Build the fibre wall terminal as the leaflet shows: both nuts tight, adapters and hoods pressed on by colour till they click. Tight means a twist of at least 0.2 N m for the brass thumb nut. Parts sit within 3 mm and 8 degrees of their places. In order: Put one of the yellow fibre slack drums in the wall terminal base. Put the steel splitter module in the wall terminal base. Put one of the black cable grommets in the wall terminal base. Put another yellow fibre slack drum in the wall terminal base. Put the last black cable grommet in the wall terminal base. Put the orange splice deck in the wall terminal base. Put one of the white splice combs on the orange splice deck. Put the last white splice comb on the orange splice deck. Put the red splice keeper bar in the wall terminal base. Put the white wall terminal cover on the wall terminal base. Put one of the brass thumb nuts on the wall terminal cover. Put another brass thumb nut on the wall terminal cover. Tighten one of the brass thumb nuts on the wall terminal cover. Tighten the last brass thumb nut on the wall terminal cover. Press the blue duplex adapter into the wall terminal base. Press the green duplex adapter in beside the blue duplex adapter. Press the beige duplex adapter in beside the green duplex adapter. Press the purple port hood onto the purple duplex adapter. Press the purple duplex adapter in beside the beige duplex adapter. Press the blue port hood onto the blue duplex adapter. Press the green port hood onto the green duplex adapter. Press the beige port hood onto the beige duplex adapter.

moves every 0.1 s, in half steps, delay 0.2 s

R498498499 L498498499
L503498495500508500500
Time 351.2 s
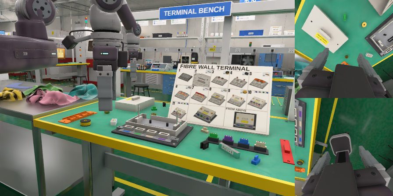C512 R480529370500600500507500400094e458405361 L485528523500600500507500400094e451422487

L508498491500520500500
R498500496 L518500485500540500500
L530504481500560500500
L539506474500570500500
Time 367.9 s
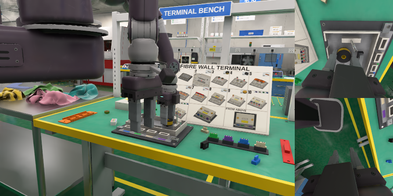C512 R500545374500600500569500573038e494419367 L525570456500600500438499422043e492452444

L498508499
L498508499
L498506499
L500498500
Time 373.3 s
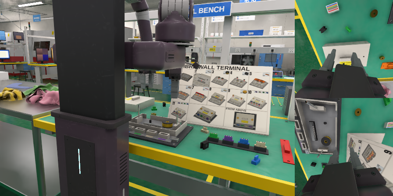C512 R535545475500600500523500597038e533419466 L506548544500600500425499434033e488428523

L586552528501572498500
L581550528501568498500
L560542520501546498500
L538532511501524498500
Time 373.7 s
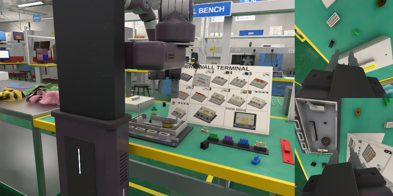C512 R535545475500600500523500597038e533419466 L523558549499600499403499477033e497444524

L519518504502510497500
L506508501
L500504500
hold
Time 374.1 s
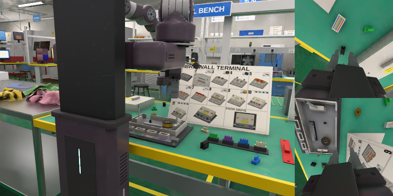C512 R535545475500600500523500597038e533419466 L530564552499600500400499494033e500451525

hold
hold
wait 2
L497498498
hold
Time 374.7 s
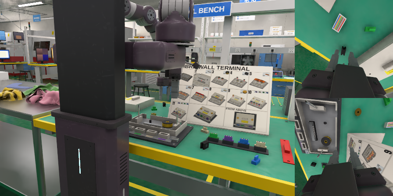C512 R535545475500600500523500597038e533419466 L530565552500600500400500494033e500451525

hold
hold
L500520504500502500500
L500540507
L501540505
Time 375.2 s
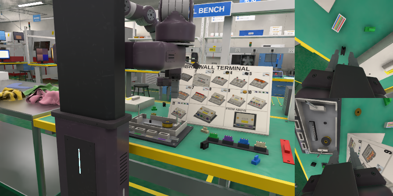C512 R535545475500600500523500597038e533419466 L530565552500600500400500494033e500453525

L502530501
L501516498
hold
L498500499
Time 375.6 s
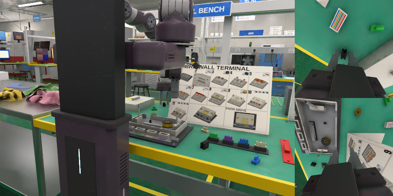C512 R535545475500600500523500597038e533419466 L531574553500600500400500495033e500460526

hold
L498498499500500500467
hold
hold
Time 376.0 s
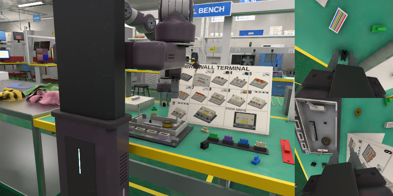C512 R535545475500600500523500597038e533419466 L531574553500600500400500495033e500461526

hold
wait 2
R498498499500500500526 L498478499
L498460499
L498470496
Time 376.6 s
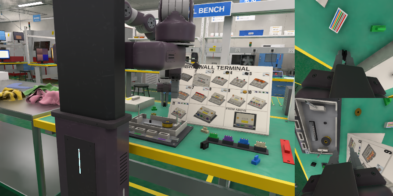C512 R535545475500600500523500597038e533419466 L531574553500600500400500495014e500459526

hold
L498498499
hold
hold
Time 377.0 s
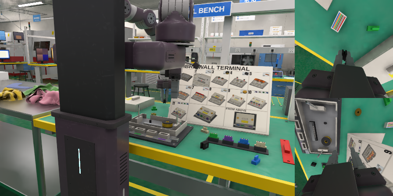C512 R535545475500600500523500597064e533419466 L531569553500600500400500495014e500455525

Re499502490
R496498500500498500500e498500499 L494494499500498500500
R485488510500486500500e485494486 L465468505500484500500
R470478526500468500500e474486494 L432444513500466500500e482466510
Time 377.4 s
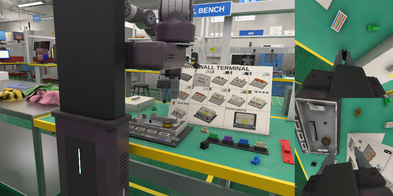C512 R535545475500600500523500597064e532418466 L531569553500600500400500495014e500455525

R439468555502444501500 L405444518500452500500
R423468575500432500500 L391452523500446500500
R418472586499434502500 L385466529499442502500
R420476592499442502500e476498516 L387478530499442502500e441460540
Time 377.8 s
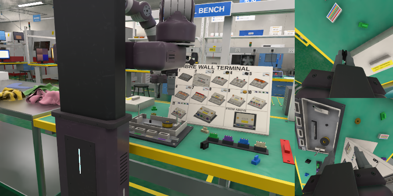C512 R526540483501600501493499600064e524415466 L515559556501600500405501467014e488441529

R432476599501454503500 L399484526499448502500
R453474607502466501500 L412486519501458503500
R506482604 L437490511501476503500
R555492598502500501500 L462492505501490503500
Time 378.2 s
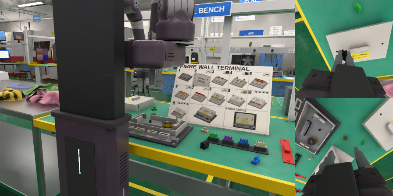C512 R512536502500600500458500591064e518416470 L494554562501600500424501436014e478435535

R579512594502506501500 L484494500
R587528592502506501500
R595534580503514499500
R604536567504522498500
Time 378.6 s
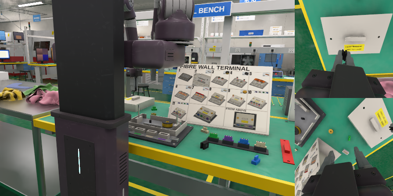C512 R521536526499600499453501588064e525426485 L485553564500600500432500427014e472433536

R615536550504528498500
R625538533502534497500 L499498497
R626538508502536497500
R620536483502536497500
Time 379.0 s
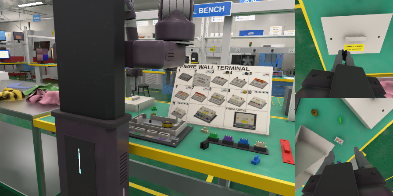C512 R544544540499600500469500595064e538438493 L485553564500600500431500427014e472432536

R616534462502536497500
R615534448502536497500
R611536443501534498500
R609538442499534497500
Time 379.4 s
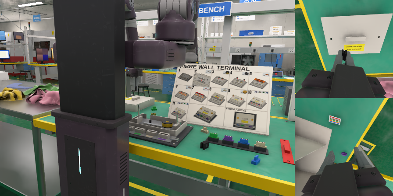C512 R569552536499600500495500600064e553444491 L485553564500600500431500427014e472432536

R607536445499532497500
R604532450499528497500
R584528464
R556524480
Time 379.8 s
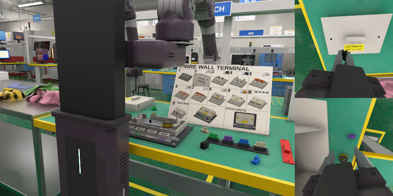C512 R593560525499600500519500598064e568452486 L485553564499600500431500427014e472432536

R528516489
R510510494
hold
L498498499
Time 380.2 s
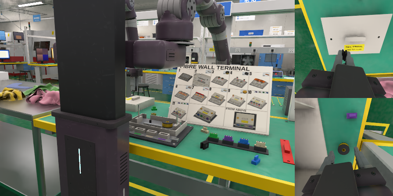C512 R603565522499600500523500597064e572457484 L485553564499600500431500427014e472432536

hold
hold
R503520495
R505540491
R503542495
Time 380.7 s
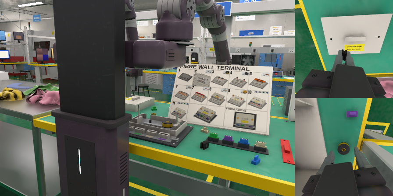C512 R603565522500600500523500597064e572459484 L485553564499600500431500427014e472432536

R501532498
R500516500
hold
hold
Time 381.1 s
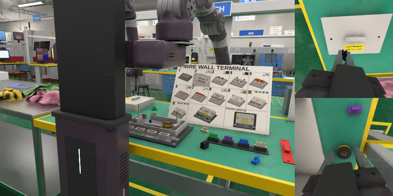C512 R604574521500600500523500597064e573466485 L485553564499600500431500427014e472432536

hold
hold
R498498499
R496498500
hold
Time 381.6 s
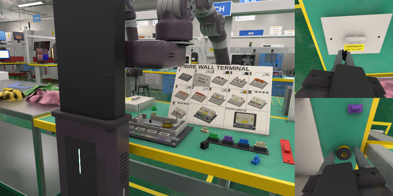C512 R604574521500600500523500597064e573466485 L485553564499600500431500427014e472432536

hold
hold
R499498497500498500460
R499498497500498500460
R498498499500500500460
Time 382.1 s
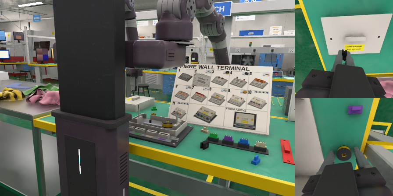C512 R604574521500600500523500597059e573466485 L485553564499600500431500427014e472432536

R498498499500500500490
R498498499500500500490
R498498499501500498490
hold
R499498497
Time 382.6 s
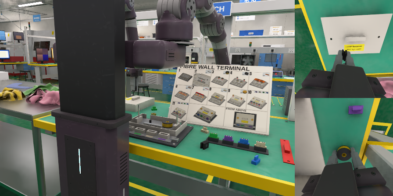C512 R604574521500600500523500597043e573466485 L485553564499600500431500427014e472432536

hold
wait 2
R500474500
R501444498500502500500
R507412488499506502500
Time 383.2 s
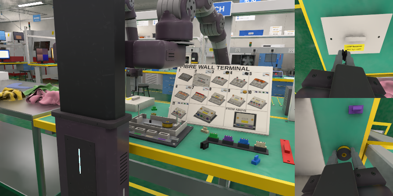C512 R604574521501600500522500597043e573466485 L485553564499600500431500427014e472432536

R514390473499510502500
R515376463499512502500
R516374454499512502500
R513374452499512502500
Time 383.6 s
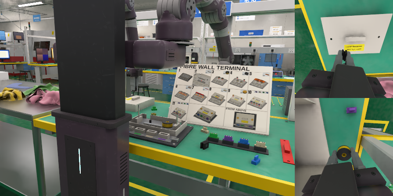C512 R607554518501600501528499596043e572444479 L485553564499600500431499427014e472432536

R507374453497512501500
R497376454497512501500
R488378453496512502500
R476386446498512503500
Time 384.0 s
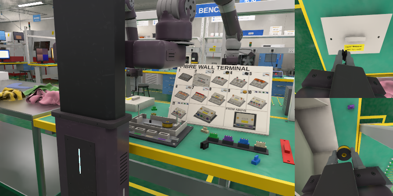C512 R609526508501600501536498593043e568422469 L485553564499600500431500427014e472433536

R463404436499512502500
R440442420499512502500
R423482410496512502500
R419526417496510502500
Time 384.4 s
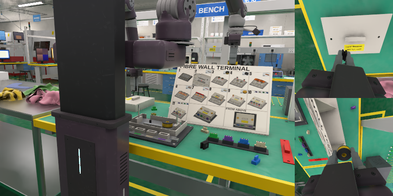C512 R603504496501600501545498589043e557406456 L485553564499600500431499427014e472433536

R419560429499506502500
R419580440499504502500
R420586450
R423592454
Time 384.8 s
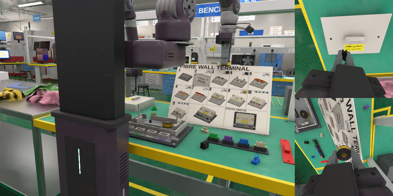C512 R586513478501600501550499586043e549404449 L485553564499600500431500427014e472433536

R424594452
R426586451
R432574457
R448554469
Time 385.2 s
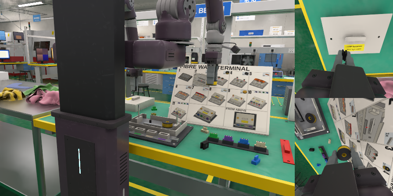C512 R569534468500600500551500586043e551412452 L485553564499600500431500427014e472433536

R469532482
R485514491
hold
hold
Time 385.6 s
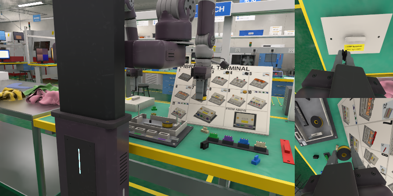C512 R560544463500600500551500586043e552418455 L485553564499600500431500427014e472433536

R499498497
B499500501
B492501508
B479503520
B464505533
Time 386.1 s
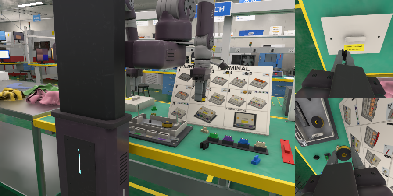C512 R560544462500600500550500586043e551418454 L484553563499600500432499427014e470433535

B453506543
B446506549
B445506551
B449506547
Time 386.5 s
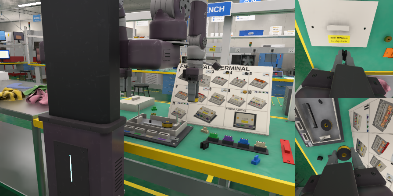C512 R546544457500600500541500591043e538418447 L461553549500600500440500420014e448432517

B458505539
B470504528
B485502514
hold
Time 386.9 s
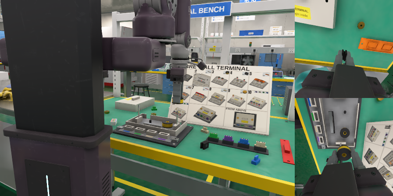C512 R532544448500600500528500596043e526418439 L434553528500600500451500413014e428433498

hold
hold
hold
hold
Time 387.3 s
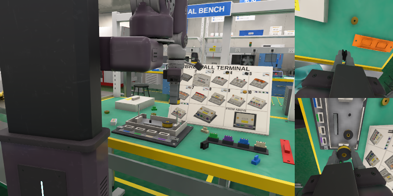C512 R531545448500600500527500596043e525418438 L433553527499600500452499412014e427433497

hold
hold
hold
R484508511e495506520
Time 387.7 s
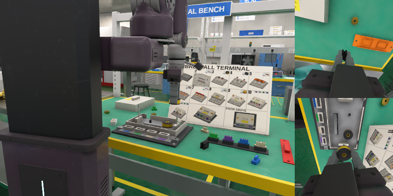C512 R531544447500600500527500596043e525418438 L432553526499600500452500412014e427433497

R467518524500502500500e484516539
R448536544501504498500e465536558
R432552559501504498500
R424560564500504500500
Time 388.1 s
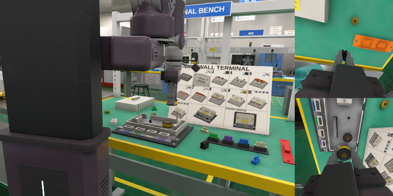C512 R526548452500600500528500596043e522422448 L432553526499600500452500412014e427433497

R426558558502504501500
R445552542
R470542524
R488524509
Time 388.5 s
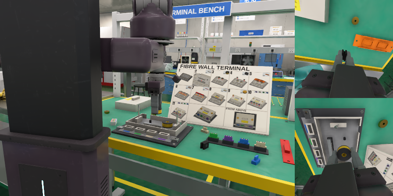C512 R511562464502600499531500595043e508436460 L432553527499600500452500412014e427433497

R497512501
hold
hold
hold
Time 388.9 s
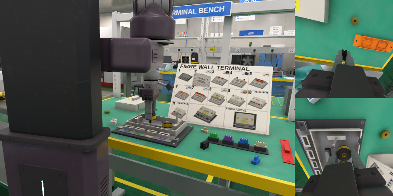C512 R508567466501600500531500595043e507440459 L432553526499600500452500412014e427433497

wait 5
R501500498
hold
hold
R499498497
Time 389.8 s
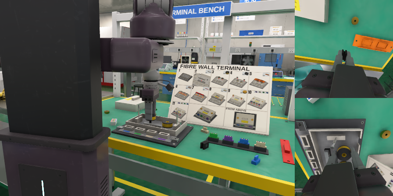C512 R508567466501600500531500595043e507440459 L432553526499600500452500412014e427433497

hold
R500500496
R501502494
R500506496
R501508498
R501508498
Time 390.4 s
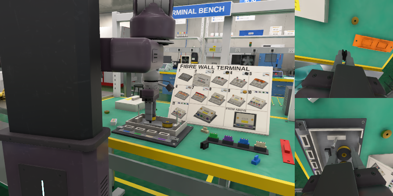C512 R508568465501600500531500595043e507441459 L432553526499600500452500412014e427433497

R502512497
R500512496
R499508497
R501508498
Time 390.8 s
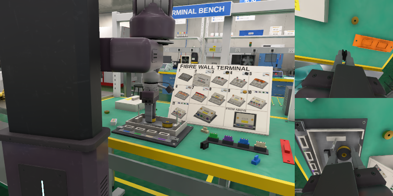C512 R508570465501600500531500595043e507443458 L432553526500600500452500412014e427433497

R501508498
hold
R499498497
hold
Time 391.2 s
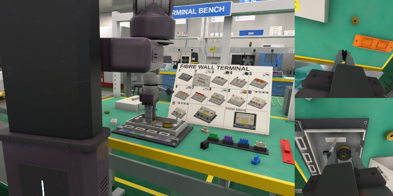C512 R508571465501600500531500595043e507444459 L432553526500600500452500412014e427433497

hold
hold
hold
hold
R501500498500500500514
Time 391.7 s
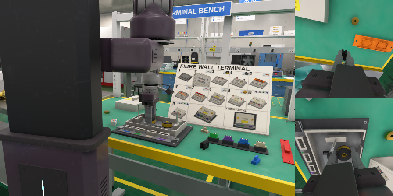C512 R508571465501600500531500595043e507444459 L432553526499600500452500412014e427433497

R501500498500500500509
hold
hold
hold
hold
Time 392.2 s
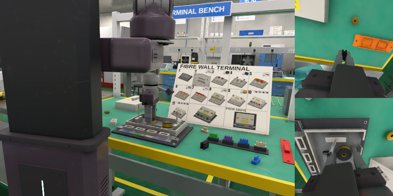C512 R508571465501600500531500595052e507444459 L432553526499600500452500412014e427433497

R499476497 L518498485
R503452495500506500500 L540500472
R527442481500528500500 L564502455
R553440466499554502500 L588504443
R567448454499574502500 L601508437
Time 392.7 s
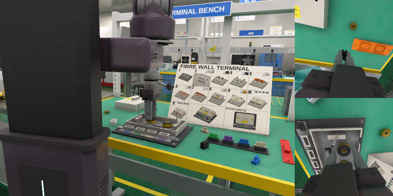C512 R510563464501600500539500592052e509436457 L440554521499600500452500412014e433432494

R572458445500582500500 L603512436
R573462441500586500500 L603514433
R567464438498586499500 L601512432
R563466433497586498500 L603512433
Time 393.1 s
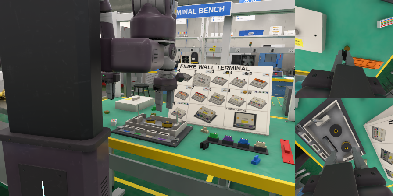C512 R526553454499600501584500554052e522426443 L463556508498600500452500412014e451433487

R560474431498584496500 L603512436
R557492427499586497500 L606512435
R553512422498586499500 L605512433
R545530420498584499500 L597510435
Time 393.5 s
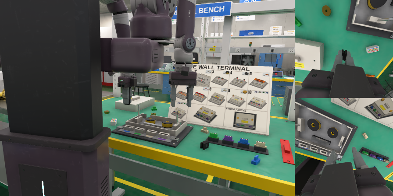C512 R540548440499600501600501493052e532421432 L486559494498600501452500412014e467437476

R541544420497584498500 L589508441
R535550418497578498500 L562514455
R530550418497566498500 L536520470
R521540433497540498500 L514518485
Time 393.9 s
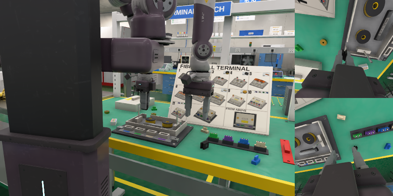C512 R550556423499600501577501436052e541430419 L504562482498600500452500412014e477443466

R512530456497516498500 L501512494
R506518478
R501510491
hold
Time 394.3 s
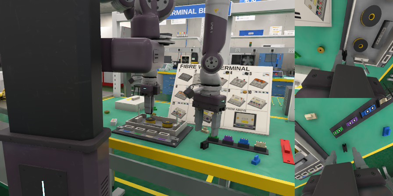C512 R554564413499600500564500423052e545437412 L506565480499600500452500412014e479446465

hold
hold
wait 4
L496500500
L493502500
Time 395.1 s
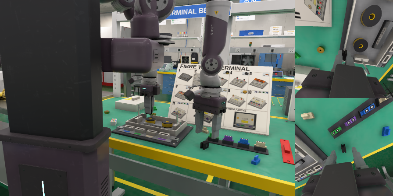C512 R554564412500600499564500423052e546437412 L506565480499600500452500412014e479446465

L494506499
L498506496
L499504502
L495500504
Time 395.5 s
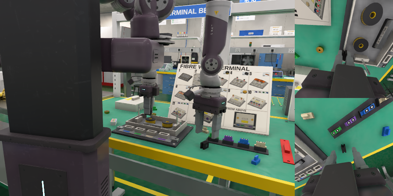C512 R554564412500600499564500423052e546437412 L506566480500600500453500412014e479446465

hold
L493496500
L495496497
L498496496
